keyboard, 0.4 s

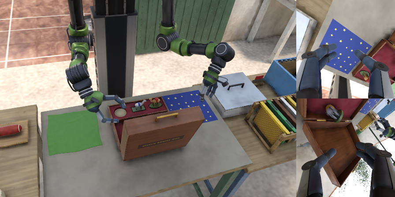R -56 789 684, 89 42 -15, 36 -49 79, 48, tips 0 -32 145, 12 33 147, -12 33 146. L 363 838 869, 3 100 -10, -69 -5 -72, 42, tips 0 30 145, 12 -29 147, -12 -29 147. Base. Camera 985, 6 71 70, 100 -9 0

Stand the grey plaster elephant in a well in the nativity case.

R> d15 f38 w5 k8 q11 j9 x3 thumb 0 0 -1 index 0 -1 0 middle 0 -1 0 L> d18 f6 w3 q1 x2 index 0 1 0
